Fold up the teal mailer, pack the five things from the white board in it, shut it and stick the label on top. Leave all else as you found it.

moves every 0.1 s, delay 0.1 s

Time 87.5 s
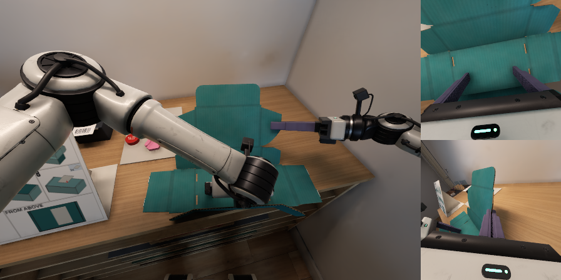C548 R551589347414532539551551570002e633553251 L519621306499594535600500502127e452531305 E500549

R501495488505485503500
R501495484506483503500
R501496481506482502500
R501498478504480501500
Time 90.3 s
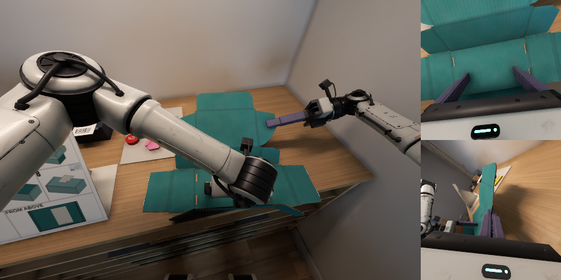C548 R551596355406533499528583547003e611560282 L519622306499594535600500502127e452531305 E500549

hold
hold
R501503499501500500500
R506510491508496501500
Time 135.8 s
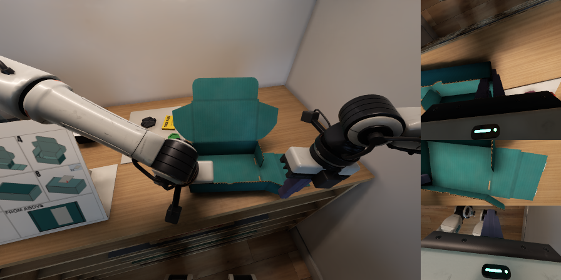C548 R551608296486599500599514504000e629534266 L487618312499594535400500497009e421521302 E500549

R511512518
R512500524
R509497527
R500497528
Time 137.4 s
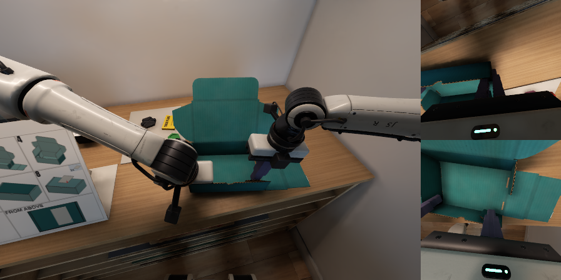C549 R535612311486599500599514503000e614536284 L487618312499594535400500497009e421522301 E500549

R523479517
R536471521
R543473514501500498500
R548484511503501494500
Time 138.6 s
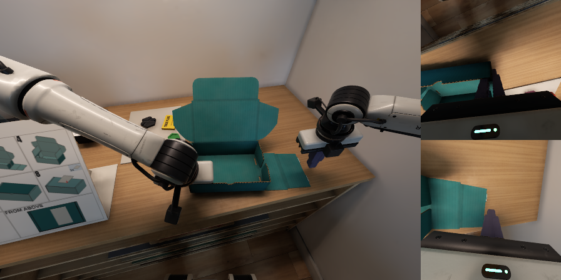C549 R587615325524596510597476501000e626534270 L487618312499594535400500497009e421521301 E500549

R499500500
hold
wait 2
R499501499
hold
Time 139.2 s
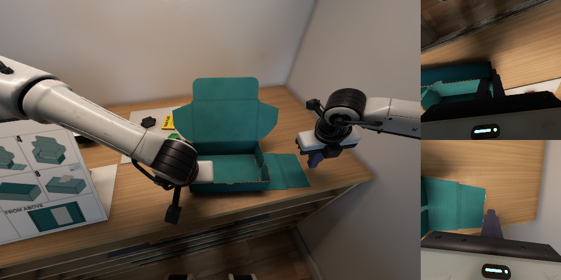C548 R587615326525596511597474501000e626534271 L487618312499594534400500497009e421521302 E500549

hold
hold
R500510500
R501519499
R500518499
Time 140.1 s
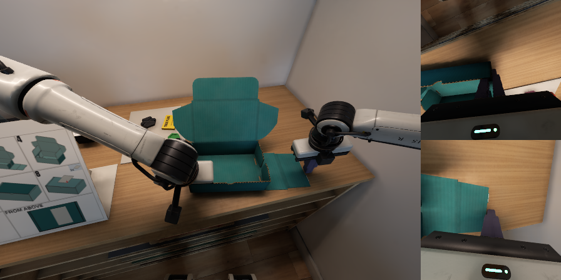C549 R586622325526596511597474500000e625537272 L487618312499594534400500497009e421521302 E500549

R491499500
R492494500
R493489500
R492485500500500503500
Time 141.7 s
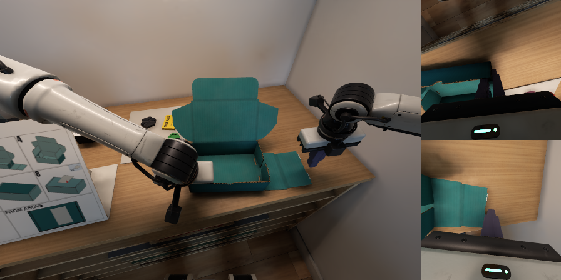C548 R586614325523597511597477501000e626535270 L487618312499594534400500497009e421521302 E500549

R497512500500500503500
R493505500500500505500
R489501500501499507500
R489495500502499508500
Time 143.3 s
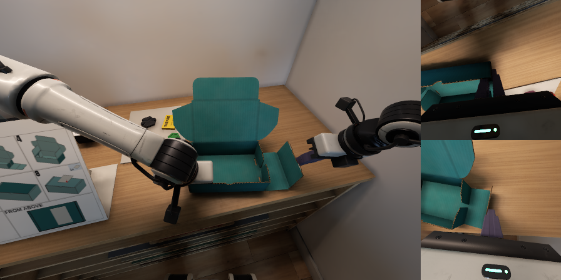C548 R569606323478592533598519510000e636536249 L487618312499594534400500498009e421521301 E500549

R471483498499494516540
R472490501499494517540
R473497502500494516527
R473503502500495514500
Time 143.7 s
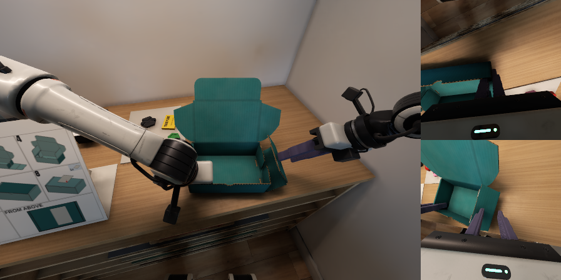C548 R557599322456585529590541517047e637536247 L487618312499594534400500498009e421521301 E500549

R473507502500496512500
R483506502500497507500
hold
R500501500
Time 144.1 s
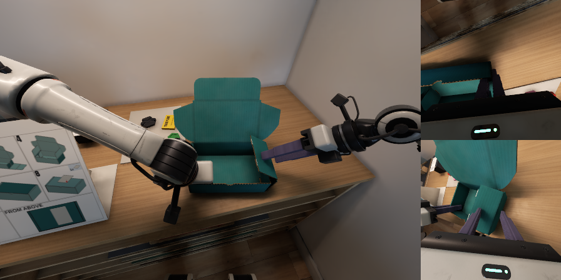C549 R546600323440576526580555523056e636538250 L487618312499594534400500498009e421521301 E500549

hold
R499502499
R492505494500501499500e499498503
R486509489499502497500e498498507
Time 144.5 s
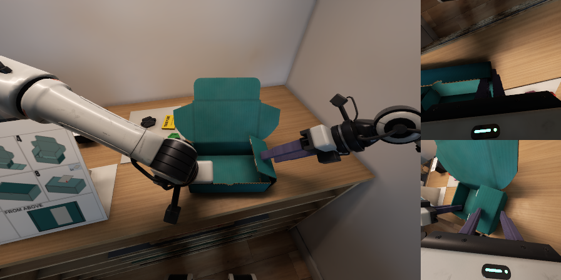C548 R546601323440576526580555523056e636538250 L487618312499594534400500498009e421521301 E500549

R485511490500502493500e496499513
R489513493500503490500e493499519
R493513497500505487500
R496513500500506485500
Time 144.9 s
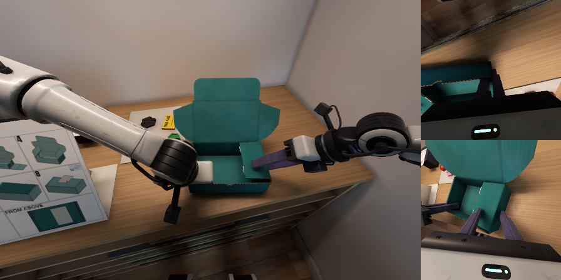C548 R540606319450582528587546519056e634537255 L487618312499594534400500498009e421521302 E500549

R498513502500506483500
R499513502501506483500
R499512502501506483500
R500513502500506484490
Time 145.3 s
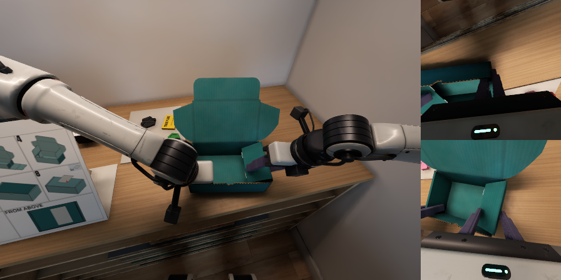C548 R539611319475591533597523510057e627537269 L487618312499594534400500497009e421521301 E500549

R502512502502506485500
R505511502504505486490
R508509502506503491500
R508507502507502497500
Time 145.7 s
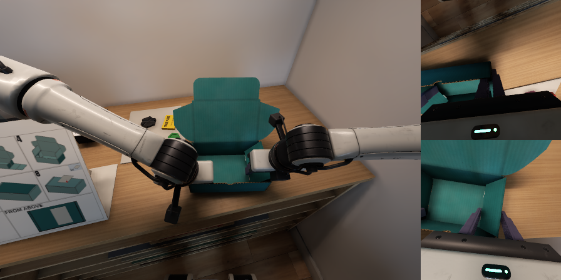C548 R540615320498593538600501503053e616538283 L487618312499594534400500497009e421521301 E500549

R508505501507501500471
R507504500506500500464
R506504500505500500500
R507503502504500499500
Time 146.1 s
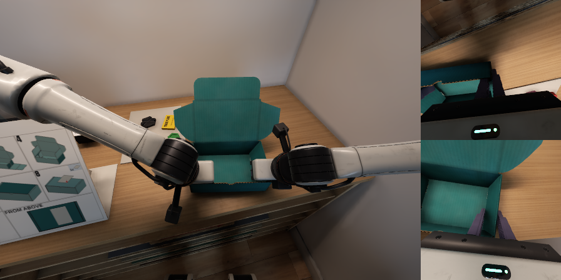C549 R543617320498588547600501502026e617541281 L488618312500594534400501498009e421521301 E500549

Re501498499
hold
hold
R501500500500500500496
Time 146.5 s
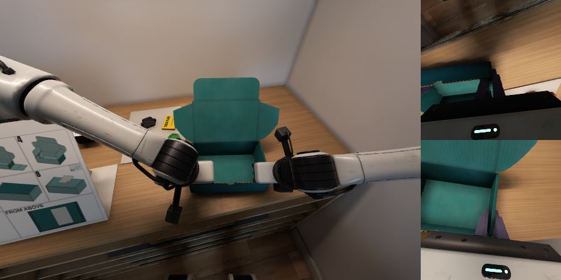C548 R544618321498587550600501502014e618542281 L487618312500594534400501497009e421522302 E500549

hold
hold
hold
hold
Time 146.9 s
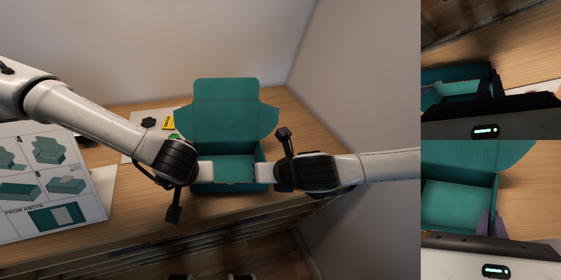C549 R544618320498587550600501502013e618542280 L487618312500594534400501497009e421522302 E500549

hold
hold
hold
hold
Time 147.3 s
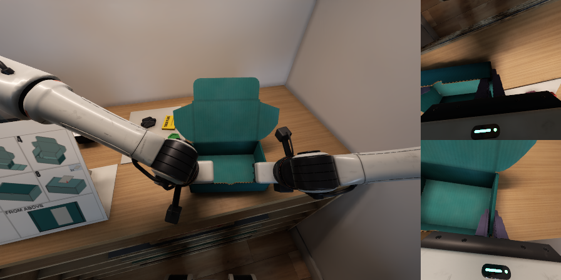C549 R544618320498587550600501502013e618541280 L487618312500594534400501497009e421522302 E500549

hold
R500500500500500500494 L498501500500500501519
hold
L499500500
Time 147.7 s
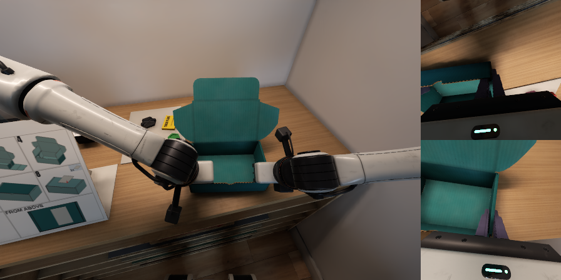C549 R544618320498587550600501502012e618541280 L487618312500594534400500497009e421522302 E500549

L499500500
R500499500 L500500500500500500500
hold
hold
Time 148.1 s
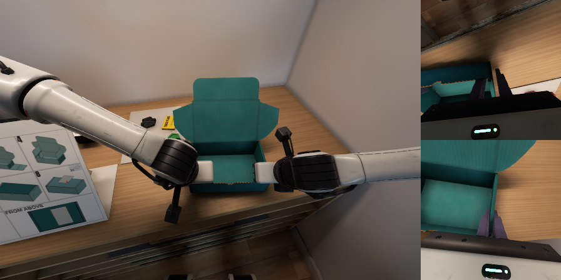C549 R544618320499587550600500502009e618541280 L487618312499594534400500497028e421522301 E500549

hold
L500489501499500500500
L500465504496500500500
L500452505494496498472
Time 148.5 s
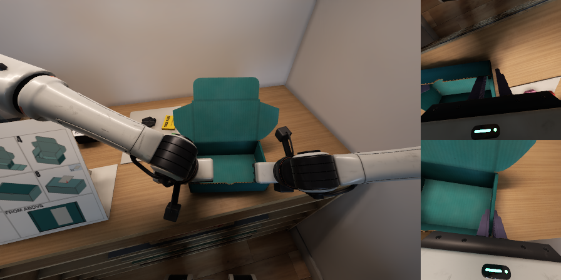C549 R544618320499587550600500502009e618541280 L487614312499594533400500497028e421520301 E500549

L500458505493488495500
L500473504493478493500
L500486503493468490500
L500492503494463489500e492502497
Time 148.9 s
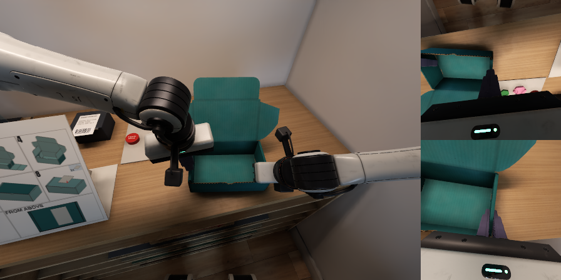C549 R544618320499587550600500502009e618541280 L487598315501597523404507473000e414513297 E500549

L501494503494462488500e491501496
L502495503493462488500e490502496
R500500500 L503495504493462488500
L504496504493462490500
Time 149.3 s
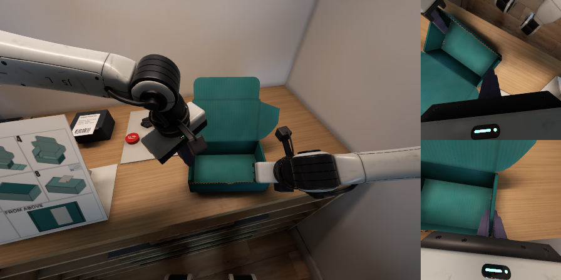C549 R544618320499587550600500502009e618541280 L487596316507599515437516424000e410513295 E500549

L504496504493461492500
L505497504493461493500
L506497505493461493500e501498500
L506497505493461493500e502497500
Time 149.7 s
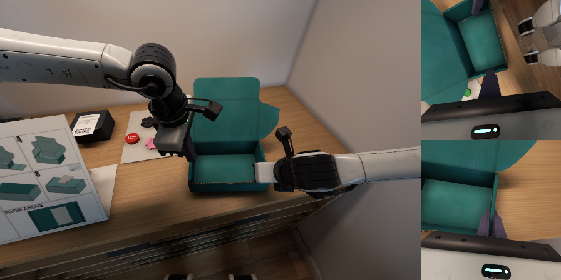C549 R544618320499587550600500502009e618541280 L490594318512599510493511401000e409515295 E500549

L507497505492460493500e501499500
L509498504491461493500e502500501
L511499505490461493500
L514499505489462493500
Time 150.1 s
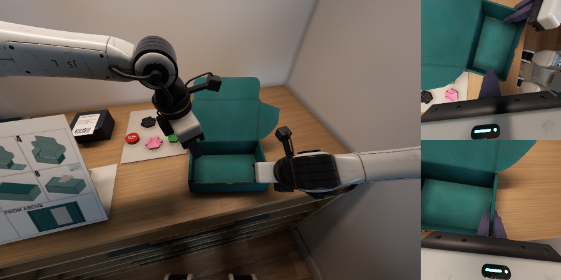C549 R544618320499587550600500502009e618541280 L493593320517598506551496414000e410514295 E500549

L517499505489462493500
L518499506488462493500
L519499505488462492500
L520500506488462492500
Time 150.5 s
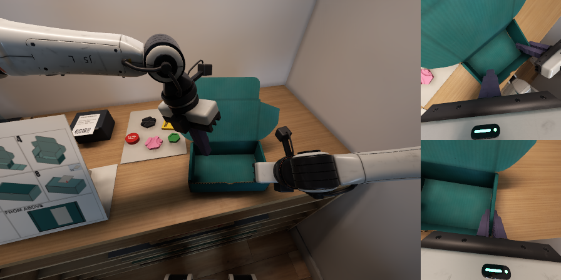C549 R544618320499587550600500502009e618541280 L500592322526597501588477458000e413515297 E500549

L524501507488463492500e510500504
L534503509487465491500
L548505512486467490500
L557507514486469490500
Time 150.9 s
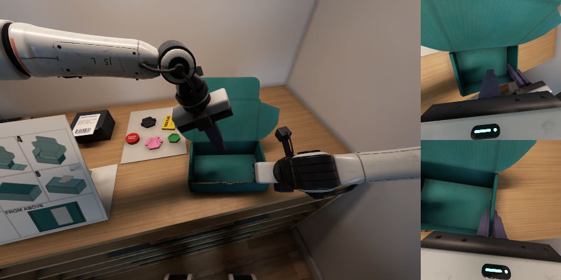C548 R544618320499587550600500502009e618541280 L514594326538593499592463515000e417517299 E500549

L561508516486469490500
L550506513489475491500
L525503506495488495500
L506500502
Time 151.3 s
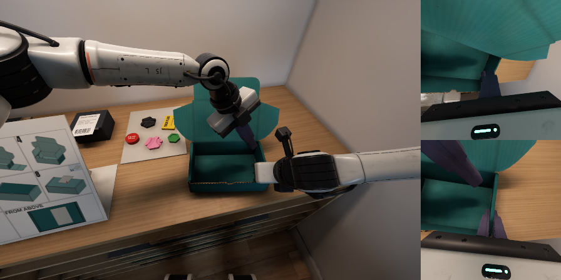C549 R544618320499587550600500502009e618541280 L536596331549587500572459556000e433523304 E500549

hold
L500500500500500500500
hold
hold
hold
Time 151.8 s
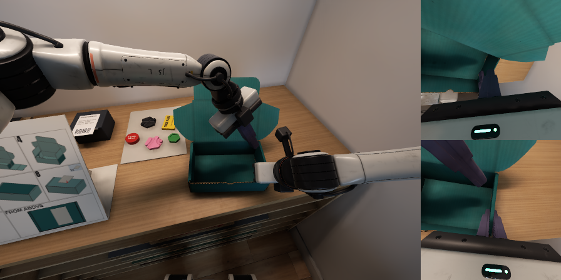C549 R544618320499587550600500502009e618541280 L537596331550587500572459556000e435523304 E500549

hold
R500499500
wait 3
L513511503497494498500
L523520506495489496500
L517520504497492497500
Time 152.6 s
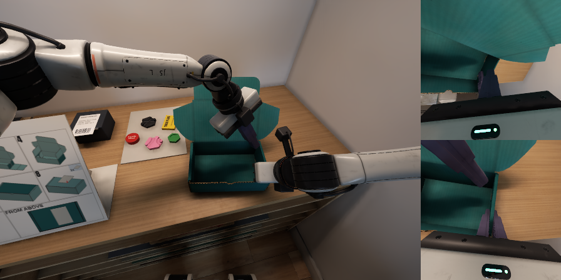C548 R545618320499587550600500502009e618541280 L539598332551586500569459560000e436524305 E500549

L505513502499497499500
L499510500
L498510500
L497514500
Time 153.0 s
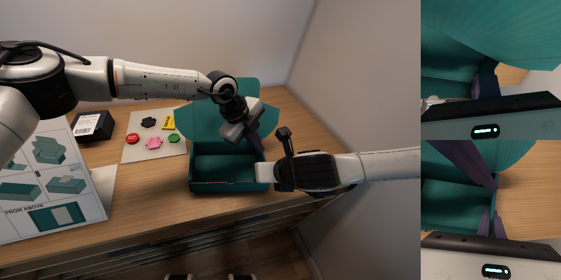C548 R545618321499587549600500502009e618541280 L543604333553584501563459566000e440529305 E500549

L496518500
L495522500
R500498500500500500500 L494525501
hold
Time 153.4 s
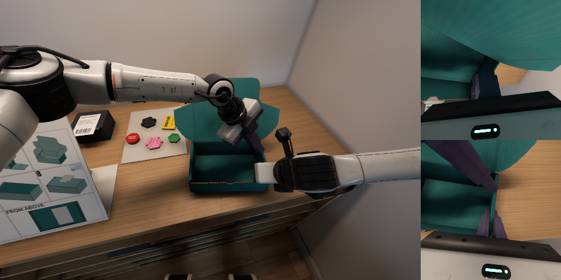C548 R545619321499587550600500502009e618542281 L543605333556583501562457566000e438530306 E500549

L495523501
hold
hold
hold
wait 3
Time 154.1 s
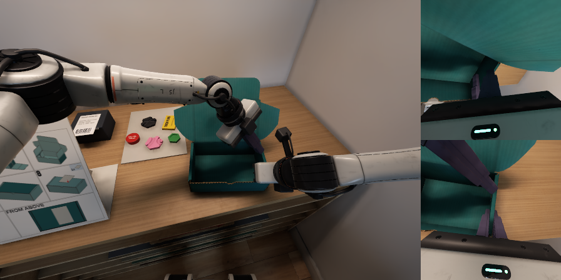C548 R545619321499587550600500502009e618542281 L543605333557582501562457565000e438531306 E500549

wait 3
R500498500500500500504
hold
hold
R500499500
hold
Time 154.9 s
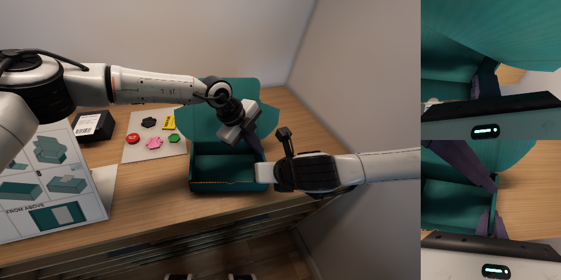C548 R545618321499586550600500502013e618542281 L543605334557582501562457566000e438531306 E500549

hold
hold
hold
hold
